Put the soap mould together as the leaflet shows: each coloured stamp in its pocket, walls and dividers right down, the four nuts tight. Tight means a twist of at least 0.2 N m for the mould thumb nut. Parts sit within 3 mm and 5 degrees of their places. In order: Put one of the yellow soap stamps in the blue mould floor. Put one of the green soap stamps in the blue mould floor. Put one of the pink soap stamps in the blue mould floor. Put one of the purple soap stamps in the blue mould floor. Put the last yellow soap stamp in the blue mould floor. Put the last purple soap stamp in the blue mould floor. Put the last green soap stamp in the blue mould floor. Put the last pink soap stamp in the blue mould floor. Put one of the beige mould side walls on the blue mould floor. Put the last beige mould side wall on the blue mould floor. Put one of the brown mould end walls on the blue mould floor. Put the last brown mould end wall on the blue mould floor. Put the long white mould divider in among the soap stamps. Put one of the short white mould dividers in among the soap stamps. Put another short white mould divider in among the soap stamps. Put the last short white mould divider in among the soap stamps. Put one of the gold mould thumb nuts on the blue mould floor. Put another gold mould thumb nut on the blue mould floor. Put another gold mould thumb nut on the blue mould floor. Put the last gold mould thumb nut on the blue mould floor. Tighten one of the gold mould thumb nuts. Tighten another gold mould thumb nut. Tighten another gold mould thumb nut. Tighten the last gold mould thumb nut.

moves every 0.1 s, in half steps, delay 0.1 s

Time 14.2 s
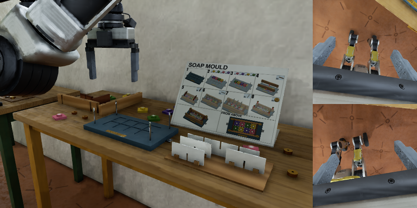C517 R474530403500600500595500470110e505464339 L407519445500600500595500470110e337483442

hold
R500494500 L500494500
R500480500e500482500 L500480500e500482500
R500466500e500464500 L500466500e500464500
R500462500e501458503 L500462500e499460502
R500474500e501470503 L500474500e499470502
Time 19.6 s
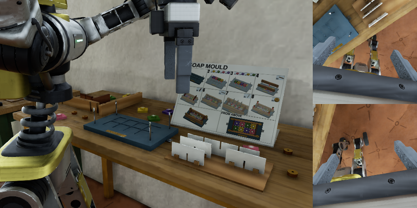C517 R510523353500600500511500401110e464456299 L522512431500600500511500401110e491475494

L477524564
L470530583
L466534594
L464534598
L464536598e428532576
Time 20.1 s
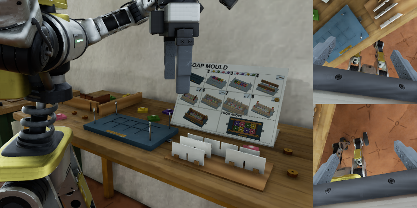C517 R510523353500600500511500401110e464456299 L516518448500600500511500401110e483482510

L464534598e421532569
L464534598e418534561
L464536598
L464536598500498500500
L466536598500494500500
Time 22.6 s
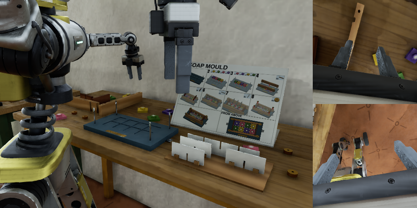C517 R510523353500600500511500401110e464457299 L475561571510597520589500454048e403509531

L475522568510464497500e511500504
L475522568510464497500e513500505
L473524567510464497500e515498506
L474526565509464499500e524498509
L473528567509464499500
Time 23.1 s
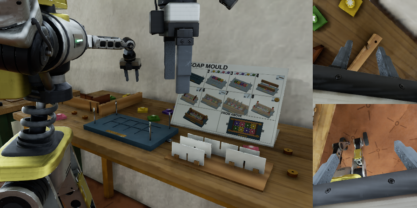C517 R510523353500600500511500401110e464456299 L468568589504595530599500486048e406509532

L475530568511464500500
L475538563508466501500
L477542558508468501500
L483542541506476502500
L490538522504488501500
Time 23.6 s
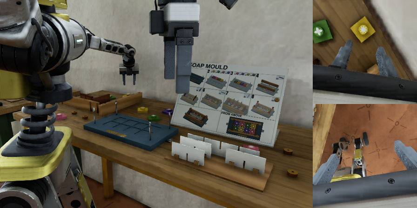C517 R510523353500600500511500401110e464456299 L462577606493593537598500518048e417508535

L497522509502496501500
hold
hold
L501500498
L500504500
L498514506
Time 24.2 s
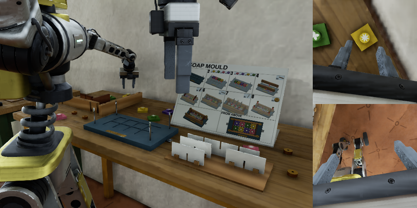C517 R510523353500600500511500401110e464456299 L461582609491592538597500523048e422507536

L497528514
L495542519
L494550523
L494544521
L496530516501502498500
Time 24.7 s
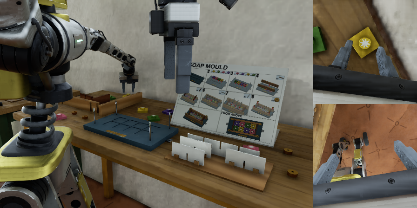C517 R510523353500600500511500401110e464456299 L460590613491592537597500523048e431509536

L500516506
hold
hold
L500500500500500500460
L500500500500500500460
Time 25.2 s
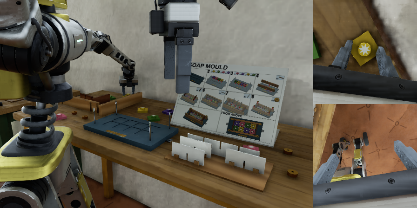C517 R510523353500600500511500401110e464456299 L459595615492592538597500522048e436511536

L500500500500500500460
L500500500500500500476
L500498500
L500486500
L498476499
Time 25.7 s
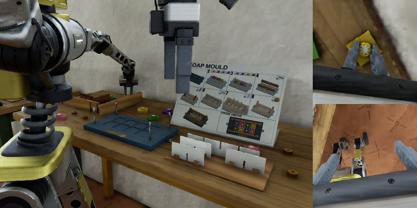C517 R510523353500600500511500401110e464456299 L459594615492592538597500522023e435510536

L498470499
L500472500
L502484501
L499494502
hold
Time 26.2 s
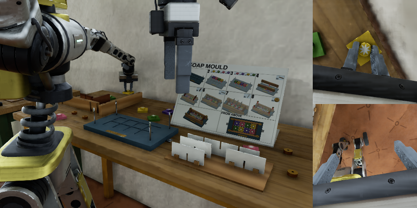C517 R510523353500600500511500401110e464456299 L459588615492592538597500522023e431509536

hold
L502482494
L504462482
L513452454
L521456425
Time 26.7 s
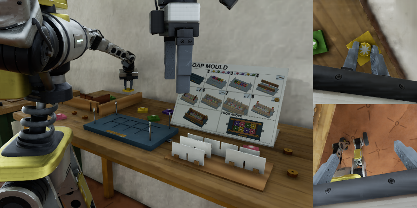C517 R510523353500600500511500401110e464456299 L460583612492592538597500522024e427508536

L529466404
L532480395
L532492388499502502500
L533498386
L533500386
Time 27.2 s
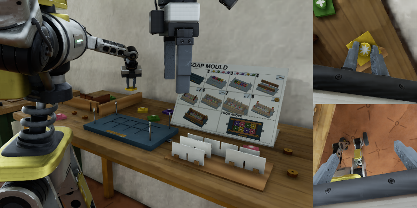C517 R510523353500600500511500401110e464456299 L467576586492592539598500521023e410507534

L533500386
L531502386497502501500
L531502386
L533502386e524504505
L533502386e534506511
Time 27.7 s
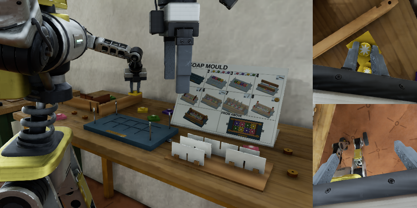C517 R510523353500600500511500401110e464456299 L475576556492592539598499520023e410506533

L533502386497502501500
L531502388497502501500
L532500388
L532500388
L532500388498502499500
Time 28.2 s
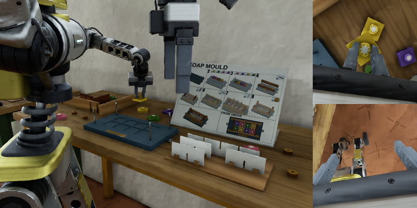C517 R510523353500600500511500401110e464457299 L485576524493592538598500520023e428507536

L532500390e603502497
L530500390e613498488
L532498390500502500500
L532502388
L532504390
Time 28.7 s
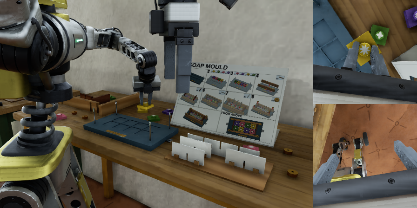C517 R510523353500600500511500401110e464456299 L493576494494592539598499518023e458508531

L532510395
L529516404
L519526430497502501500e570512449
L510530461e536512471
L506520485
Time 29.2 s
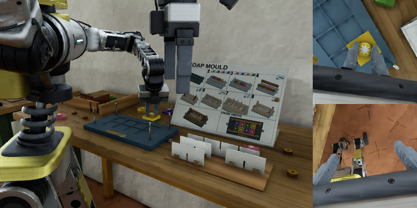C517 R510523353500600500511500401110e464456299 L498580474493592538599500517023e478511519

hold
L502500501501500498500
hold
hold
L499514502
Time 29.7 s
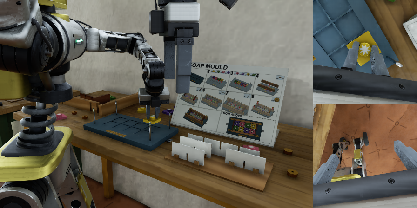C517 R510523353500600500511500401110e464456299 L499582472494592538599499517023e480512518

L499526502
L499532502499500502500
L500530500
L500526500
L500520500
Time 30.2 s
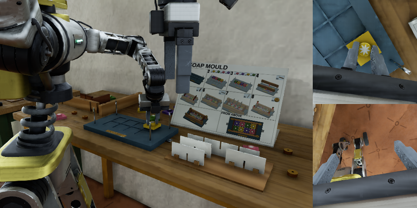C517 R510523353500600500511500401110e464456299 L499588473493592538599501517023e480515517

L500512500
hold
hold
L498502499500502500514
L498502499500502500512
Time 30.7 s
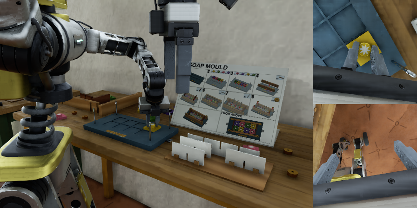C517 R510523353500600500511500401110e464456299 L499590473494592538599500517037e480517517

L500500500
hold
L500492500
L500478500
L500458500
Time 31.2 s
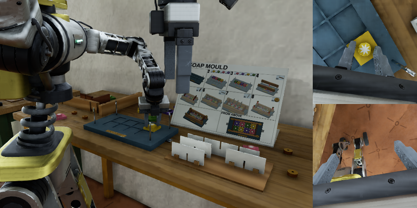C517 R510523353500600500511500401110e464457299 L498589473494592538599500516035e480516517

L500436500
L500424500
L500424500
L500434500e499460504
Re498498499 L501450503e500456500
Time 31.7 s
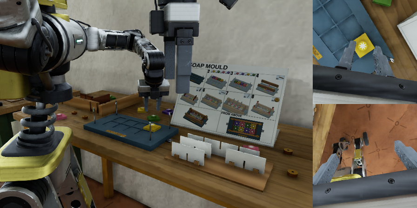C517 R510523353500600500511500401110e464456299 L498570473494592538599500516035e479507519

L499470502e501468498
Le500484500
L500498500
hold
hold
B500500502
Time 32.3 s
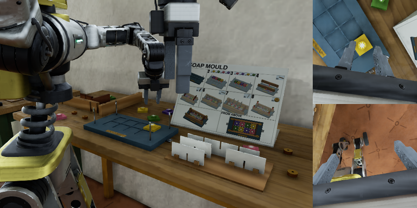C517 R510523353500600500511500401110e464456299 L498566473494592538599500516035e479502519

B500500509
B500500518
B500500528
B500500537
R501500503 B500500546
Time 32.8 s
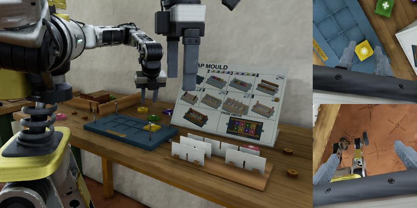C517 R514523358500600500517500401110e469456301 L494567477491592538597500522035e473502521

L499500502 B500500554
L499500502500498500500 B500500561
B500500567
B500500572
B500500577
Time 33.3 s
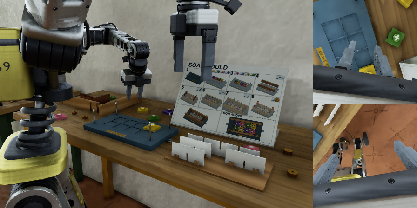C517 R522523379500600500538500407110e489456313 L477567491483592535590500544035e448502529

B500500580
B500500582
L498500499 B500500583
B500500583
B500500581
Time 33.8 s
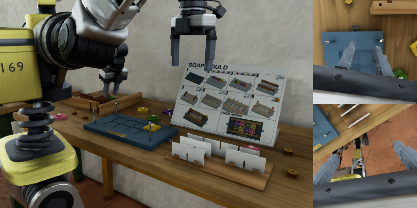C517 R525523409500600500564500423110e514456336 L449567503474592528573500569035e411502531

B500500578
B500500574
B500500570
B500500564
B500500557
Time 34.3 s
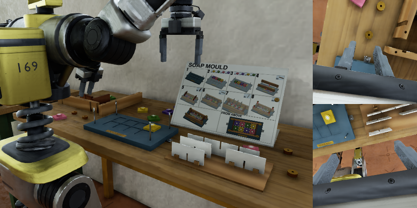C517 R519523439500600500584500445110e531456369 L419567505466592519549500587035e371502519

L502500501 B500500549
B500500541
B500500533
R501500498 B500500523
B500500513
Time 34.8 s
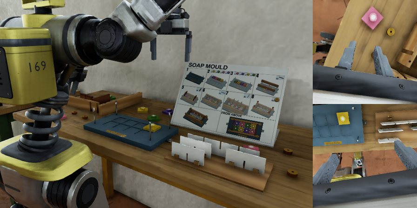C517 R513523452500600500591500458110e536456384 L405567504464592514536500593035e355502511

L503500499
hold
hold
hold
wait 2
R497502501501504504500
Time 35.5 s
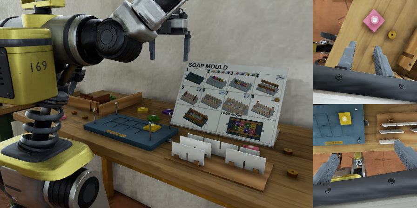C517 R513523453500600500591500458110e536456385 L404567504464592514536500593035e355502510

R495504502503508510500
R493506506508514514500e505508487
R490506509510520519500e504508482
R487506512510526525500e508514479
R486506516512530530500e511522476
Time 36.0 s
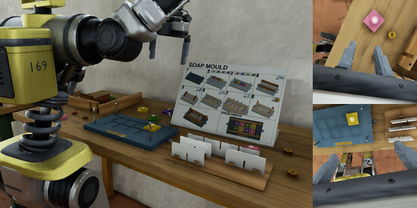C517 R511524454488599506584513448110e537458383 L404567504464592514536500593035e355502510

R486504520515536535500e512526473
R484500526515540542500e515530469
R486496533515546546500e517536470
R490492539516550550500e518540468
R495488543515556557500e517546466
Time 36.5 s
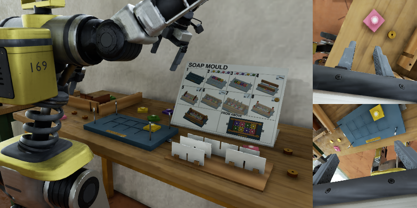C517 R508524461460587529549547427110e540465375 L404567504464592514536500593035e355502510

R504484548513560562500e518552468
R513482552511564568500e517558470
R524482556509566574500e517560470
R537486556505568579500
R548494556502570582500
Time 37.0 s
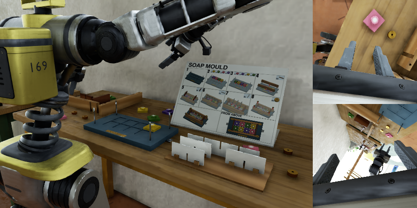C517 R511520475445550567468561428110e545479367 L404567504464592514536500593035e355502510

R557508553496572586500
R564524551489572594500
R568542548484572603500
R566556546476572611500
R558564540472572617500
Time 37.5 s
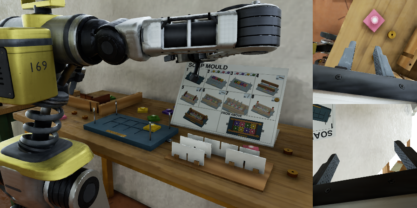C517 R527526488472518594404494472110e549499365 L404567504464592514536500593035e355502510

R548568532470570621500e507566526
R533564525471564619500e505552532
R520556520473560616500e507538534
R507558511472556611500e504534536
R498552506473556603500e506522536
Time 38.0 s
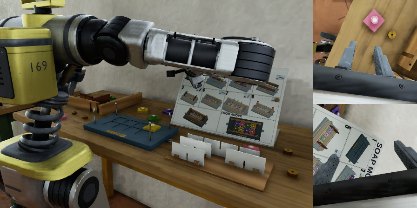C517 R537542495505532595465412531110e551515372 L404567504464592514536500593035e355502510

R487550500473554597500e505516540
R479546494473554590500e503516537
R470544489471554585500e503516537
R463542484469552578500e503512537
R457538478468552569500e503508539
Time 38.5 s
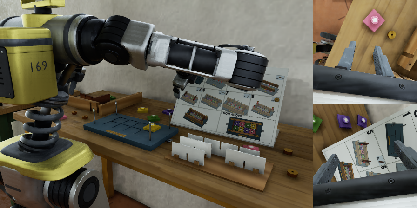C517 R532555494509561579559433545110e552521382 L404567503464592514536500593035e355502510

R455534473465550562500e505498540
R454528468465548555500e503498539
R456524465463548548500e500500540
R456520458462546539500e501496539
R458514457463544531500e501490537
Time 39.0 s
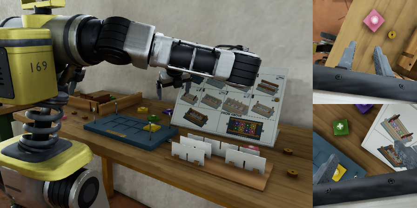C517 R520563486501585553597486520110e553521392 L404567504464592514536500593035e355502510

R463508456465542526500e500490534
R467504456465538519500e498492533
R473502456467534515500e497492531
R477500458471532511500e500486523
R482496462473530505500e500488523
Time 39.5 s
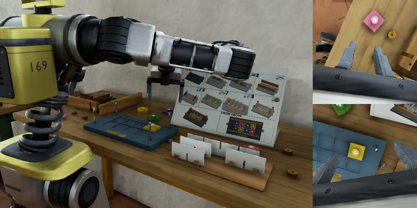C517 R511565474497597525599507484110e553519401 L404567504464592514536500593035e355502510

R485494465476526502500e498490523
R488494468478522501500e497494520
R491494471481518499500e498494516
R494494476485514499500e500490511
R495494483488510498500
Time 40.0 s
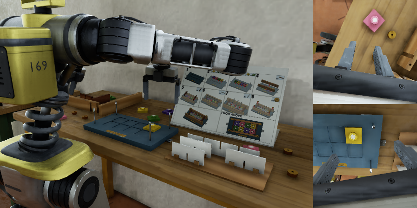C517 R507563466499600505593503463110e553516406 L404567504464592514536500593035e355502510

R496496488492508499500
R498498493496506501500
hold
R501500498498500499500
hold
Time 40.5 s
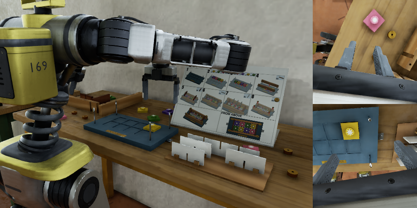C517 R506562463500600500591500458110e552515408 L404567504464592514536500593035e355502510

hold
R498506518500492500500 L488508509496510492500
R494514540500484500500 L475520521493522485512
R487522565500476500500 L458534534487536476500
R487528582500470500460 L448542543483546470500
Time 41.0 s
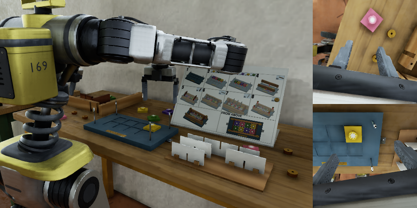C517 R506564469500600500594500465110e551516412 L401569506472595514546500589047e348503508

R485532593502466501460 L443544545478550468500
R483532598502464501460 L444544541477548470500
R482534600503462499478 L459540530482538479500
R484536601503462499500 L474532518490524488500
R486538595502464501500e449502569 L488516509495512496500
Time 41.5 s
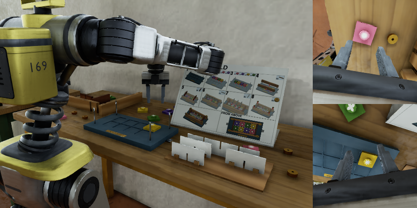C517 R502573494500600500600500497048e542521431 L388581516499600501576500565047e324507491

R487538587500468500500e448500562
R491532565503476499500e456508545
R494528540503486499500e472510524
R498518518503494499500
hold
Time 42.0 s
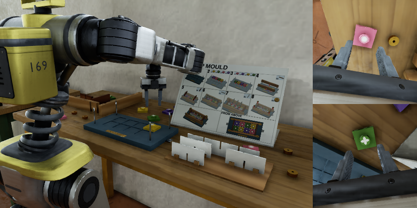C517 R500582511500600500598500518048e531522445 L387582517500600500578500563047e324507490

L500500500
hold
R502502501
R502516501
R500532500
R500548500499500502500
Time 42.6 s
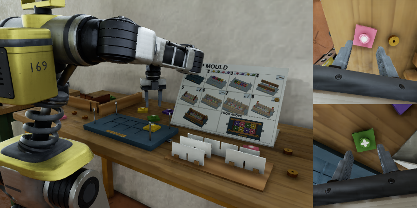C517 R500583511501600500598499518048e530523446 L387582517500600500578500563047e324507490

R500554500
R500548500
R500536500
R500518500
hold
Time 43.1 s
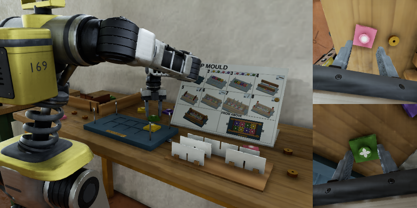C517 R500595511500600500598500518048e528529446 L387582517500600500578500563047e324507490

hold
R500500500500500500460
R500500500500500500460
R500500500500500500470
hold
